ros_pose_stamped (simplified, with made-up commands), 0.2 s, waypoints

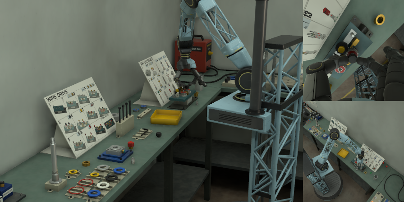R 562 -237 106, -5 -6 -100, -66 -75 8, 19, tips 0 -25 158, 30 95 176, 0 18 159, -30 105 172. Base. Camera -813 2098 809, 55 -78 -28, -82 -58 -1
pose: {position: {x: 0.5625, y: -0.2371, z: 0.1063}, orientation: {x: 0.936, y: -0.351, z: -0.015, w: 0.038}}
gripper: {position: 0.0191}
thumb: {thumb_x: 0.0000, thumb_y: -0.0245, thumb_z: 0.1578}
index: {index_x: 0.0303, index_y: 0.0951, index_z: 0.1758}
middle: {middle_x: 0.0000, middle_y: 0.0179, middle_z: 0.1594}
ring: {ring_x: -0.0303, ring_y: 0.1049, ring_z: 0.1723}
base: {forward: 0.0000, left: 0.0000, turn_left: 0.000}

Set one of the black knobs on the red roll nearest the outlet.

pose: {position: {x: 0.5609, y: -0.2366, z: 0.1042}, orientation: {x: 0.842, y: -0.538, z: -0.025, w: 0.038}}
gripper: {position: 0.0044}
thumb: {thumb_x: 0.0000, thumb_y: -0.0163, thumb_z: 0.1536}
index: {index_x: 0.0303, index_y: 0.0949, index_z: 0.1759}
middle: {middle_x: 0.0000, middle_y: 0.0032, middle_z: 0.1517}
ring: {ring_x: -0.0303, ring_y: 0.1086, ring_z: 0.1694}
base: {forward: 0.0000, left: -0.0001, turn_left: 0.000}
